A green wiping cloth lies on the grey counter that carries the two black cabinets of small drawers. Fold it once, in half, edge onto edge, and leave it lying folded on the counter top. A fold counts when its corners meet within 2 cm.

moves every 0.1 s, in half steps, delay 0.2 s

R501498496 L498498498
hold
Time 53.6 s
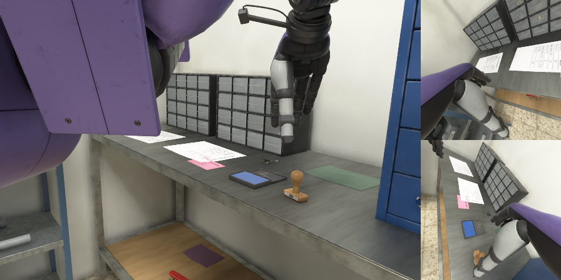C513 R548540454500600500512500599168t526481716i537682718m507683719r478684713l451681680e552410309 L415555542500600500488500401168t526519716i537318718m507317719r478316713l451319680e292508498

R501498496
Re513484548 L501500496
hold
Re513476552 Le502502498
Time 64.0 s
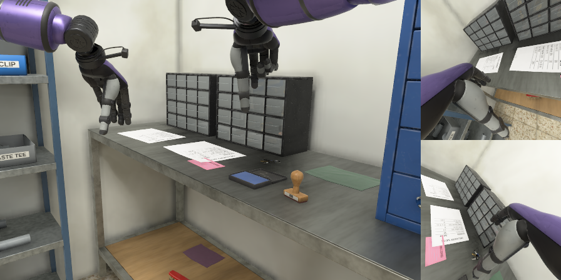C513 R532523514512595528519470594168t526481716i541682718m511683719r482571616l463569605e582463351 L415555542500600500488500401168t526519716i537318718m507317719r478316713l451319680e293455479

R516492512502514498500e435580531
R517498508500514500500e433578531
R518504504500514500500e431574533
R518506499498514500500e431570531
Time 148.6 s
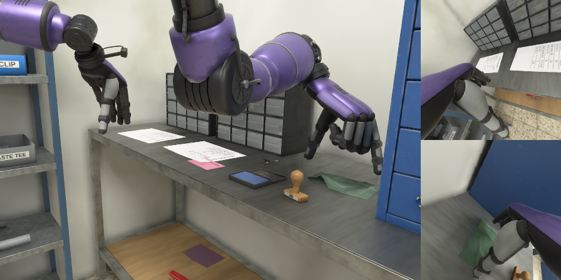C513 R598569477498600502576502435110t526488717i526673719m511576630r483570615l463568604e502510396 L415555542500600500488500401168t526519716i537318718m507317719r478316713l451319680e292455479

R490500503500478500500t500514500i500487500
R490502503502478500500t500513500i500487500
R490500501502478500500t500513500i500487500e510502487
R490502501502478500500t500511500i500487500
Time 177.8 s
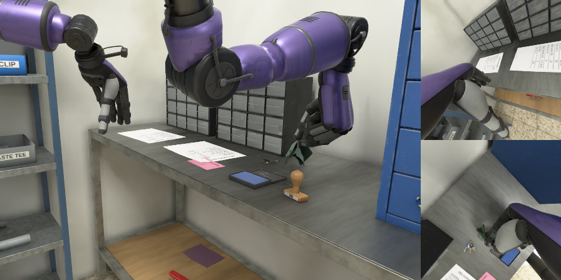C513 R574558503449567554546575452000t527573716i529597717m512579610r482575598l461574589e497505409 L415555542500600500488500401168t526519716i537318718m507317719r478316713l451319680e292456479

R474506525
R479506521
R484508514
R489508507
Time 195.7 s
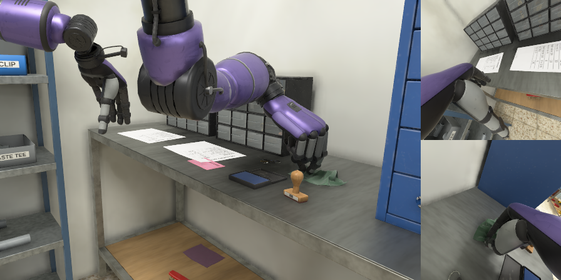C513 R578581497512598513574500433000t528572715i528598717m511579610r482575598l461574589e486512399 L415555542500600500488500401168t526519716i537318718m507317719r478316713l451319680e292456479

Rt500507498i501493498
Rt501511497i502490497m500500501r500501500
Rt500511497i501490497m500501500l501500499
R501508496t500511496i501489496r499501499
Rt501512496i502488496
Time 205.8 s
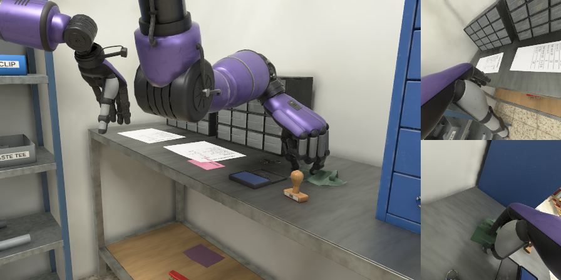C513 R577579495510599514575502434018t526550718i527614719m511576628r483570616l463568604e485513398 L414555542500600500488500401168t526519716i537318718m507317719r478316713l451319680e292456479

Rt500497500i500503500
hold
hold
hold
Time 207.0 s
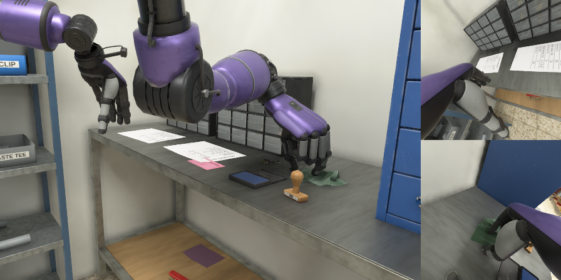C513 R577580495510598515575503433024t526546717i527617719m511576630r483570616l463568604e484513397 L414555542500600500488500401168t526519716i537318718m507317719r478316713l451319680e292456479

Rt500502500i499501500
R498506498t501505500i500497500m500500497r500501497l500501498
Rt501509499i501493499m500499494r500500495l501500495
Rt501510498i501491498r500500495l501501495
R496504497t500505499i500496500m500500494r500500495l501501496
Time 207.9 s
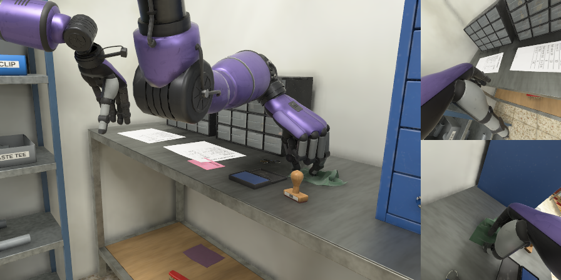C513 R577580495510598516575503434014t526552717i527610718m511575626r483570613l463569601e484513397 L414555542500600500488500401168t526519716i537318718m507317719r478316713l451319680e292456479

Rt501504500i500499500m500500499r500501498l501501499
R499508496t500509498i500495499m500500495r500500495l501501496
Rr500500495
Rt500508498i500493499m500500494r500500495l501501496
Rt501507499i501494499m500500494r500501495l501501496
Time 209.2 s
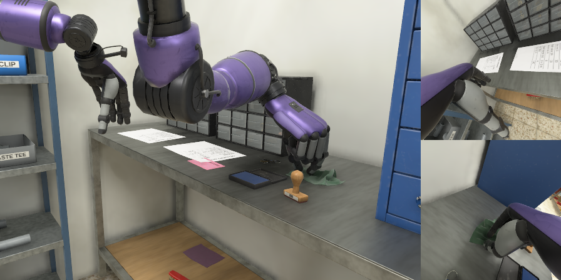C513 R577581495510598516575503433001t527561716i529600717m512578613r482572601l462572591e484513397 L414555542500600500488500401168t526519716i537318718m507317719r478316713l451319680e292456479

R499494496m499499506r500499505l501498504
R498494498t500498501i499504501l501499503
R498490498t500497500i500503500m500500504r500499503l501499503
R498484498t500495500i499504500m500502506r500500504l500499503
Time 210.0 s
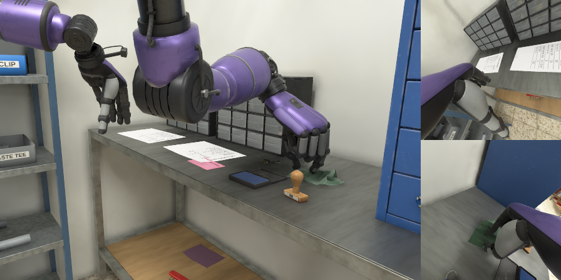C513 R577578495509598515575503434015t526553717i527611719m511577625r483571611l462568600e484513397 L414555542500600500488500401168t526519716i537318718m507317719r478316713l451319680e292456479

R507490493493500505500t500494500i499507500r500499503
R509492493493500505500t500496500i500505500m499499501
R509494493493500505500t500494500i500507500
R509494491493500505500i500504500
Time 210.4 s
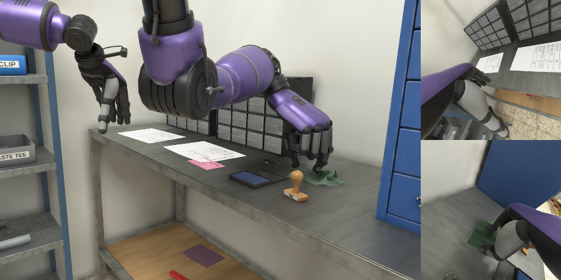C513 R578577494507599511575502433025t526546718i527617719m511577630r482571615l463568604e487511400 L414555542500600500488500401168t526519716i537318718m507317719r478316713l451319680e292456479

R509496491493500505500t500494500i500506500
R509498491493498505500
R509500493493498505500t500496500i500504500
R509500493495500505500
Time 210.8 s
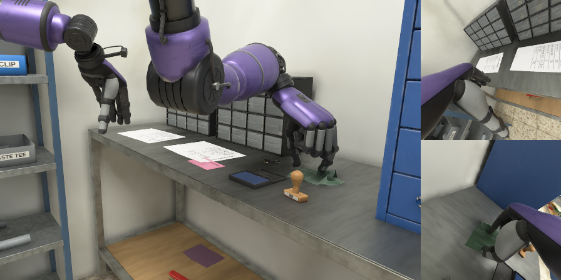C513 R580576493503600506574502433035t526539718i527624719m510576630r483570616l463568604e490510403 L414555542500600500488500401168t526519716i537318718m507317719r478316713l451319680e292456479

R505502495495500503500
R503502496498500502500
hold
R498498498500500500500i499500500
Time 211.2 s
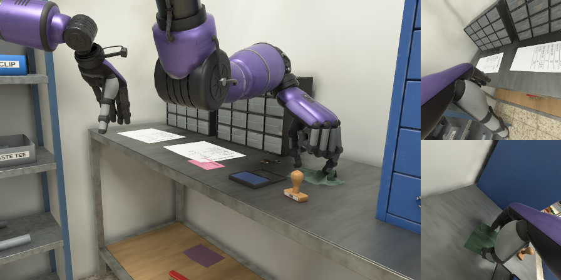C513 R581576491499600501575502434040t526536718i528628720m510576630r483570616l463568604e493508405 L415555542500600500488500401168t526519716i537318718m507317719r478316713l451319680e292456479

R498498498m501500500
hold
Ri499500500
R498500498
R498502500
R498506502
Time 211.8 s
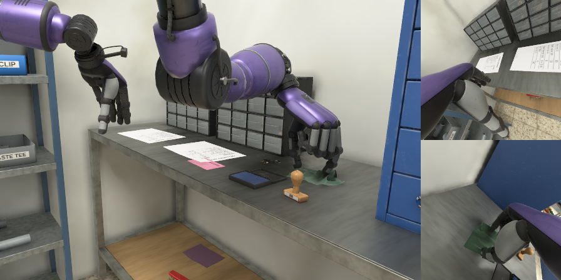C513 R581577491499600501575501434040t526536718i527629720m511576630r483570616l463568604e493508406 L414555542500600500488500401168t526519716i537318718m507317719r478316713l451319680e292456479

R497508504
R498508502
R498506500
hold
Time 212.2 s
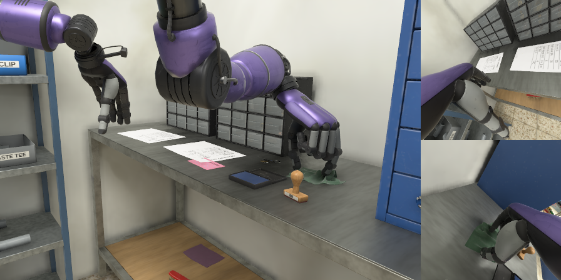C513 R581578492499600501575501434040t526536718i526629720m511576630r483570616l463568604e493507406 L415555542500600500488500401168t526519716i537318718m507317719r478316713l451319680e292456479

hold
hold
R498500498
R498504498
R499506496
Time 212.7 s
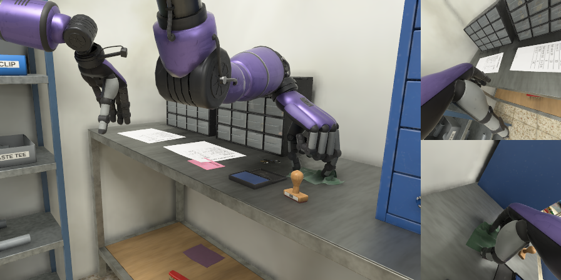C513 R581579493499600501575501434040t526536718i526629720m511576630r483570616l463568604e493507406 L414555542500600500488500401168t526519716i537318718m507317719r478316713l451319680e292456479

R501504496
hold
R498504498
R498506498i500501500
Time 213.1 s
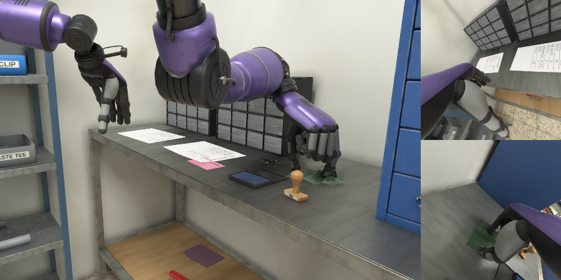C513 R581580492499600501575501434040t526536718i526628719m511576630r483570616l463568604e493507406 L414555542500600500488500401168t526519716i537318718m507317719r478316713l451319680e292456479

Rt500501500i500499500
hold
Rt500503500i500499500
Rt500502500i500497500
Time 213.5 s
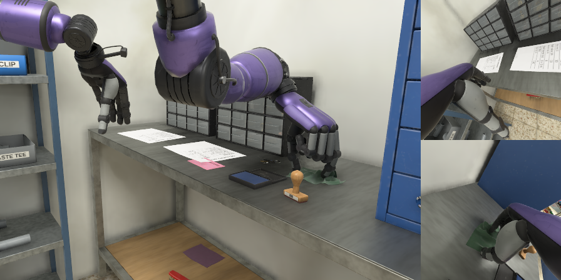C513 R581580492500600500575500434038t526537718i526628719m511576630r483570616l463568604e493507407 L414555542500600500488500401168t526519716i537318718m507317719r478316713l451319680e292456479

R498506498t500503500i500499500
R498508498t500505500
Rt501508499i501495499m500500497r500501497l500500498
R498506498t501511498i501491499m500499494r500500495l501501495
Rt501507499i501493499r500500495
R498506498t500507499i501492499m500500494r500500495l501501496
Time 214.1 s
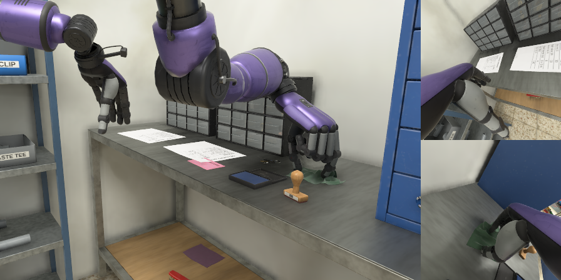C513 R581580492500600500575500434031t527544717i527626719m511576628r483571614l462569603e493507407 L414555542500600500488500401168t526519716i537318718m507317719r478316713l451319680e292456479

Rt500503500i500495500m500500494r500501495l501501496
R496506497t500504500i500494500m500500495r500501495l501501496
R496508497m500500495r499501495l501501496
R496508497t500504499i500494499m500500495r499501495l500501496
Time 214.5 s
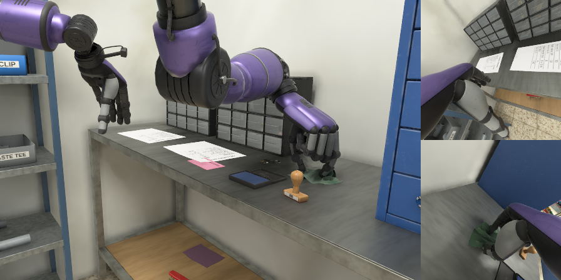C513 R581580492500600500575500434019t527552716i527619718m511576619r483571607l463570596e493507407 L414555542500600500488500401168t526519716i537318718m507317719r478316713l451319680e292456479

Rt500502500i500496500m500500495r499501495l500501496
R496508497502502502500m500501496r500501496l500501496
Rm500502497r500502497l500501497
Rt500502500i501496500m500502498
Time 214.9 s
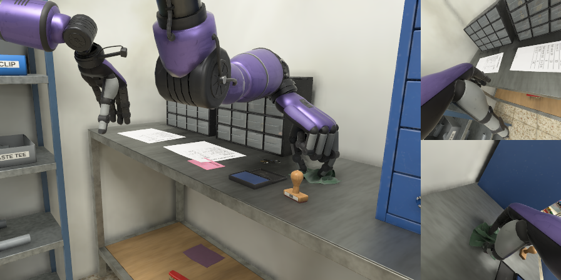C513 R581580492500600500575500434014t527555716i527616718m511576614r483572602l462572592e493507406 L414555542500600500488500401168t526519716i537318718m507317719r478316713l451319680e292456479

R496506497t500501500i501497500m500502498r499503498
Rt500504499i501495499
R496508497t500503500i500496499
Rt500505499i500494499
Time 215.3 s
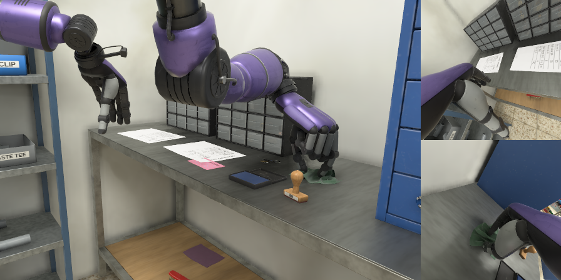C513 R581580492500600500574500433013t527557716i527614718m511579610r482575598l462573589e493507407 L414555542500600500488500401168t526519716i537318718m507317719r478316713l451319680e292456479

R496506497t500505499i501494499
Rt500509498i501490498
Rt500506499
R498506498t500507498i501492498
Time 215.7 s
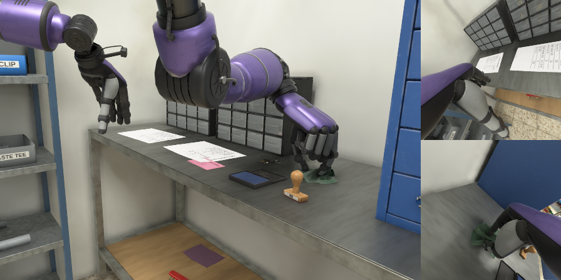C513 R581580492500600501574500433005t527563715i528609717m511579609r482575598l462573589e493507407 L414555542500600500488500401168t526519716i537318718m507317719r478316713l451319680e292456479

R498506498t500504499
Rt500501500i500498500l500501500
R496506497t499497502i499502502
Rt500495502i499503502
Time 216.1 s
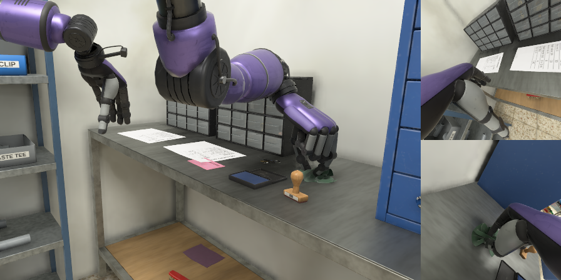C513 R581581492500600501574501433000t528570713i529601715m511579609r482575598l461573589e493507407 L414555542500600500488500401168t526519716i537318718m507317719r478316713l451319680e292456479

R496508497t500495502i499504502
Rt500496502i499505502m500500501l501499501
Rt500495502i499506502m500499504r500499502l502499503
Rt500496502i499504502r500499503l502498503
R499508496i499504502m500499505r500499503l502499503
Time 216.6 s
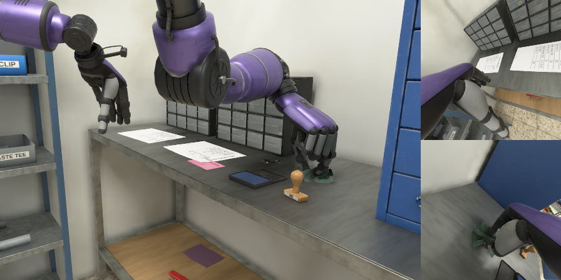C513 R581581493500600501574501433000t527567715i528602717m511579609r482575598l461573589e493507407 L414555542500600500488500401168t526519716i537318718m507317719r478316713l451319680e292456479

Rt499500500i500500501m500500503
Rt500501500m500501499r500501499l500501499
R499508496t500504499i500498500m500501497r500501497
Rm500501497r500501497l500501498
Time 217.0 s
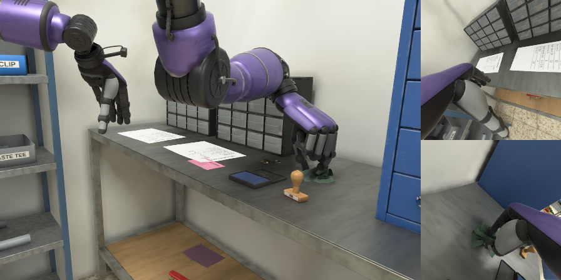C513 R581580493500600501574501433000t527566716i528602718m512577615r482574602l462572592e493507407 L414555542500600500488500401168t526519716i537318718m507317719r478316713l451319680e292456479

Rt500507498i500494498
R496506497t500506498
R496506497t501509497i502491497m500500499
R496508497t501509497i501491497r499501499l501500499
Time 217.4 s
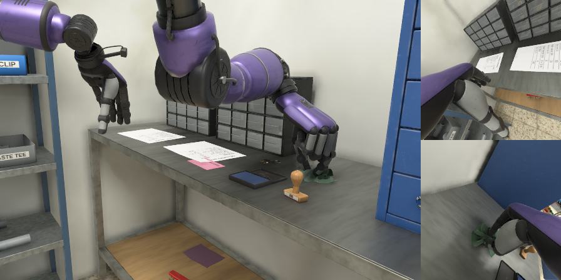C513 R581581493500600501574501433000t527571715i528598717m512578611r483575599l461573590e493507407 L414555542500600500488500401168t526519716i537318718m507317719r478316713l451319680e292456479

Rt501509497
hold
Rt501511496i502489496r500501499
R496510497t501512496i502488496
Rm499501499
hold
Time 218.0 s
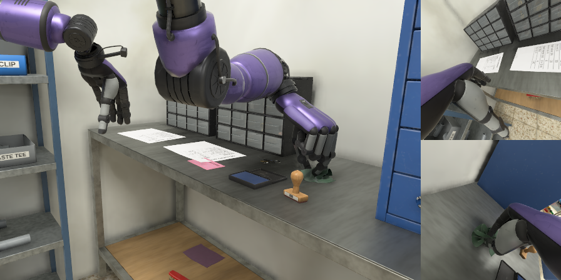C513 R581581493500600501574501433000t527572714i529598716m512578610r482575598l461573589e493507407 L414555542500600500488500401168t526519716i537318718m507317719r478316713l451319680e292456479

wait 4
Rt501512496
hold
hold
R498502498
R498504498
hold
R496502497
R496500497
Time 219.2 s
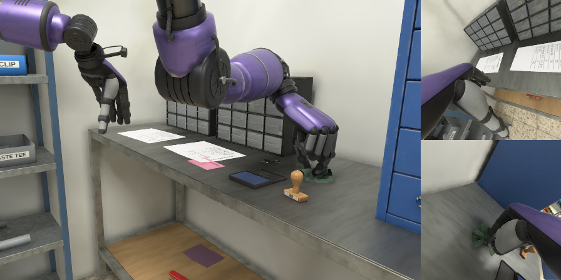C513 R581581493500600501574501433000t527572715i529598716m511579610r482576598l461573589e493507407 L414555542500600500488500401168t526519716i537318718m507317719r478316713l451319680e292456479

R499498496
R499496496
R499492496i502487496
R500488498
R500486498t501513496
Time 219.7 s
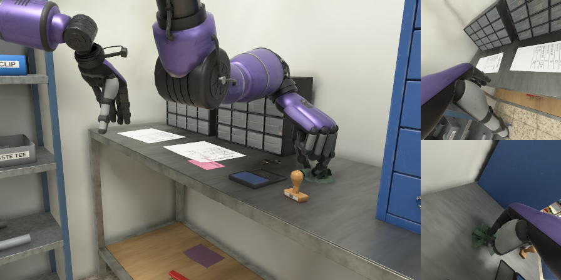C513 R581580492499600501574501433000t527572715i529598717m511579610r482576598l461573589e492507406 L414555542500600500488500401168t526519716i537318718m507317719r478316713l451319680e292456479

R500484498
R500482498
R500480498t501514495i502486495
R501480496
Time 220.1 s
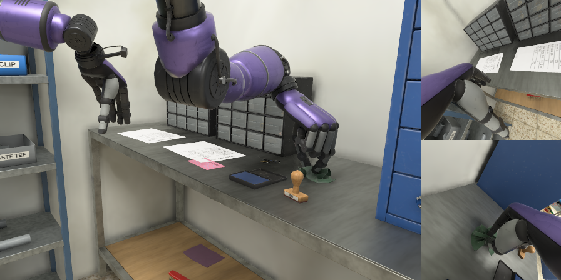C513 R581578492499600501574501433000t527572715i529598717m511579609r482576598l461573589e492507407 L414555542500600500488500401168t526519716i537318718m507317719r478316713l451319680e292456479

R503474494
R505468493
R505458493
R505452493
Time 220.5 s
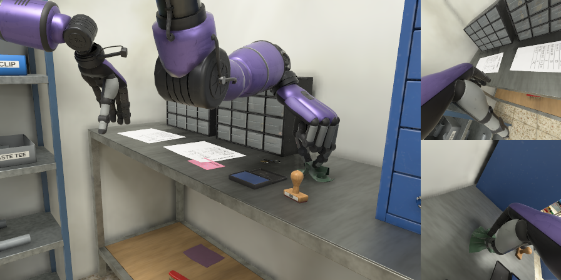C513 R581574492499600501574501433000t527572715i528598717m511579609r482576598l461573589e492507407 L414555542500600500488500401168t526519716i537318718m507317719r478316713l451319680e292456479

R505448495
R505448495
R505448495
R505450493
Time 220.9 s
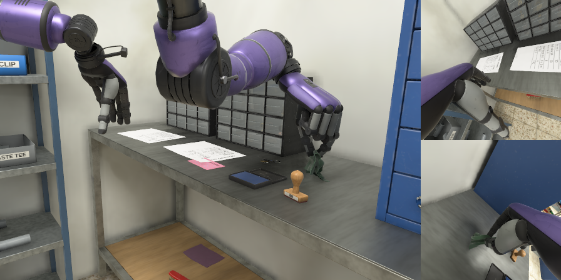C513 R582564491499600502574502433000t527572715i528598717m511579609r482576598l461573589e493507407 L414555542500600500488500401168t526519716i537318718m507317719r478316713l451319680e292456479

R505456495
R503462494
R503472496
R502480498
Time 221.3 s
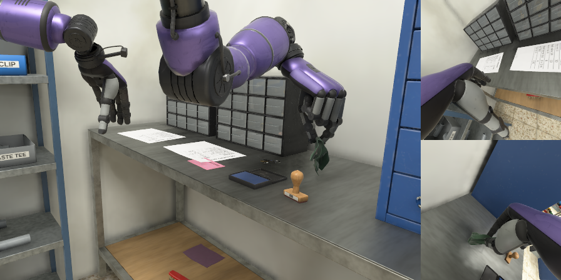C513 R583553490499600502574502433000t527572715i528598717m511579609r482576598l461573589e495506408 L414555542500600500488500401168t526519716i537318718m507317719r478316713l451319680e292456479

R500488498
hold
hold
hold
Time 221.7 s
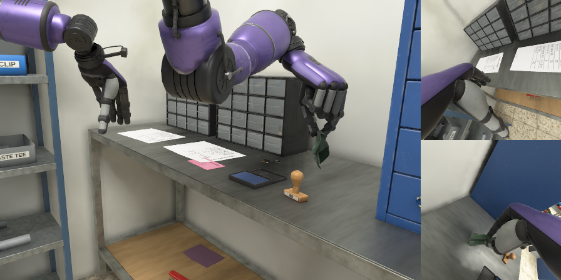C513 R583549490499600501574501433000t527572715i528598717m511579609r482576598l461573589e495505409 L415555542500600500488500401168t526519716i537318718m507317719r478316713l451319680e292456479

hold
hold
hold
hold
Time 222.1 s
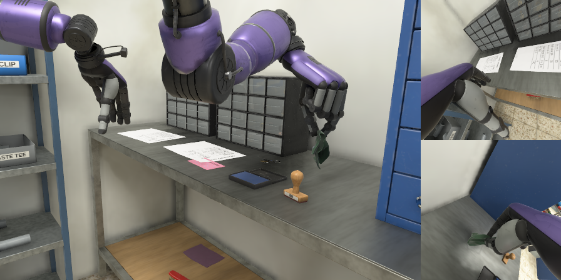C513 R583549490499600501574501433000t527572715i528598717m511579609r482576598l461573589e495505409 L415555542500600500488500401168t526519716i537318718m507317719r478316713l451319680e292456479

hold
hold
hold
hold
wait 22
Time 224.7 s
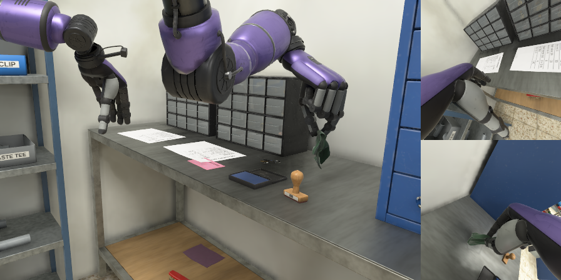C513 R583549490499600501574501433000t527572715i528598717m511579609r482576598l461573589e495505409 L414555542500600500488500401168t526519716i537318718m507317719r478316713l451319680e292456479

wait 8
R509500495
R517500492
R528502488
R534502487e532484515
R536504485
R538506485
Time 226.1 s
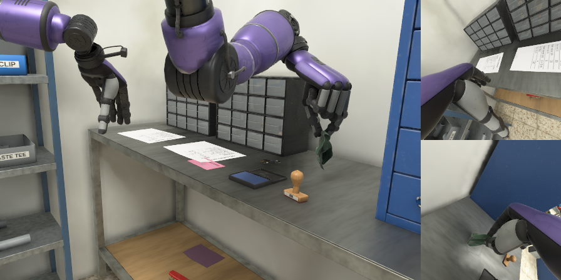C513 R588550489499600501574501433000t527572715i528598717m511579609r482576598l461573589e499505409 L414555542500600500488500401168t526519716i537318718m507317719r478316713l451319680e292456479

R536510485
R534512487
R532516484
R528520486500498498500
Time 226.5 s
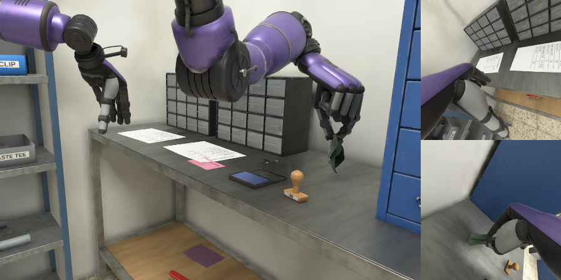C513 R596552486498600501574502433000t527572715i528598717m511579609r482576598l461573589e504504408 L415555542500600500488500401168t526519716i537318718m507317719r478316713l451319680e292456479

R520526489
R511532491
R501536496
R492536501
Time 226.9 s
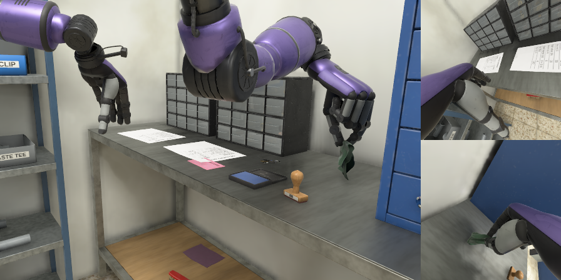C513 R601556484498600500575501434000t527572715i528598717m511579609r482576598l461573589e506504406 L415555542500600500488500401168t526519716i537318718m507317719r478316713l451319680e292456479

R483534504
R479532505
R477530507
R477530507
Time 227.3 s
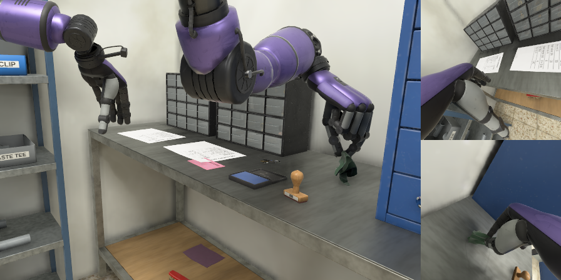C513 R600564485498600500575501434000t527572715i528598717m511579609r482576598l461573589e504505405 L415555542500600500488500401168t526519716i537318718m507317719r478316713l451319680e292456479

R477528507
R475530507
R479528507
R483524504
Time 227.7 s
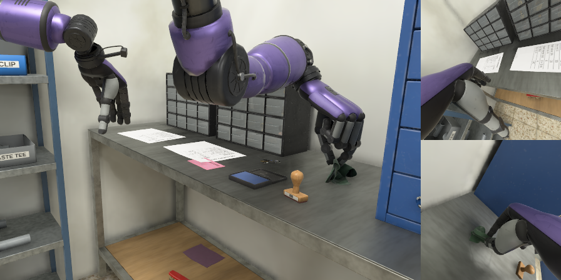C513 R596571487499600500575501434000t527572715i528598717m511579609r482576598l461573589e501506406 L415555542500600500488500401168t526519716i537318718m507317719r478316713l451319680e292456479

R490518501
R492518499
R496512497
R498508498
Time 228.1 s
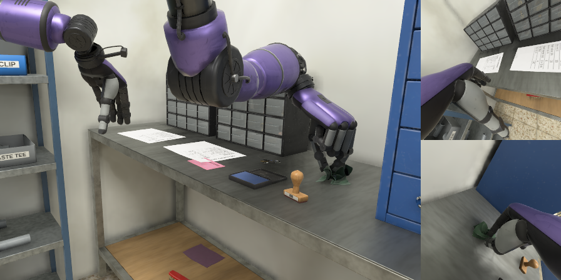C513 R592578488499600500575501434000t527572715i528598717m511579609r482576598l461573589e498507406 L415555542500600500488500401168t526519716i537318718m507317719r478316713l451319680e292456479

hold
hold
hold
hold
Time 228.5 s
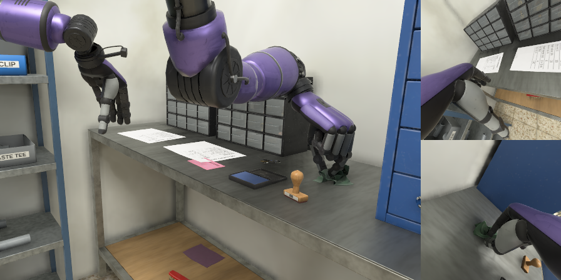C513 R592579488499600500575501434000t527572715i528598717m511579609r482576598l461573589e498507406 L414555542500600500488500401168t526519716i537318718m507317719r478316713l451319680e292456479

hold
R498502498
R501504496
R501504496
R500502498
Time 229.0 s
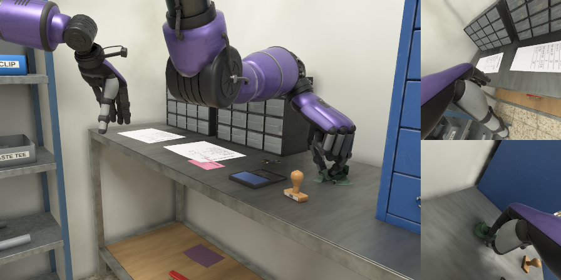C513 R591580488499600501575501434000t527572715i528598717m511579609r482576598l461573589e498507405 L415555542500600500488500401168t526519716i537318718m507317719r478316713l451319680e292456479

R498504498
hold
R498506498
R498508498
hold
Ri502487496
Rt501509497i502491497
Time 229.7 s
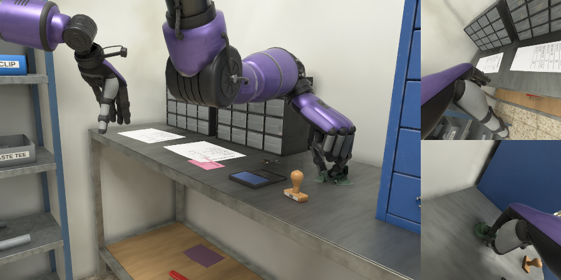C513 R592580488500600500575500434000t527572715i529598717m511579609r482576598l461573589e498507406 L414555542500600500488500401168t526519716i537318718m507317719r478316713l451319680e292456479

Rt501505499i501495499
R498506498t500503499i500496499m500499502r500499501l501500501
R498500498t499497501i499500501m500501506r500499503l501499503
Rt499488502i498507502m500498515r500498509l502495509
R499504496t499486502i498509502m500498516r500496514l501497508
R499508496i499511502m500498511l500499506
Ri498510502m500499506r500497506l500500503
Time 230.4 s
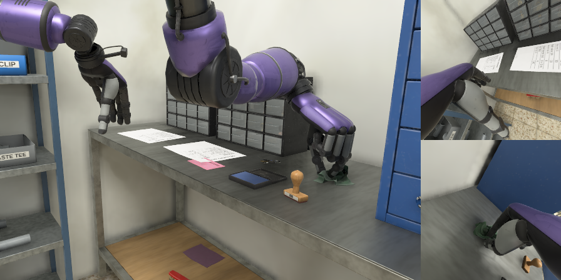C513 R592580488500600501575501434001t526561717i528601718m511577624r483572608l462569597e498507405 L414555542500600500488500401168t526519716i537318718m507317719r478316713l451319680e292456479

Ri498509502r500500503l501500503
Ri498509502r500500502l501500503
Rt500497500i498512502l501500503
Ri498512502l501500503
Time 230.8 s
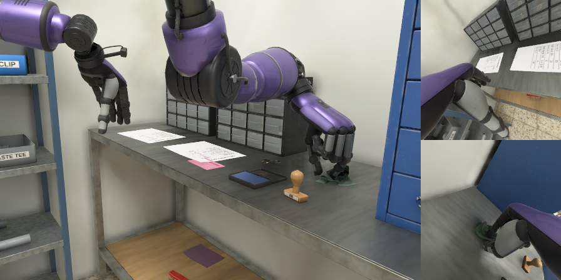C513 R592580488500600501575500434006t526557718i527604719m511576630r483570615l462569601e498507406 L414555542500600500488500401168t526519716i537318718m507317719r478316713l451319680e292456479

Rt500498500i498511502l501499502
Rt500499500i498510501
Rt500498500i498511501m499500500
R499508496
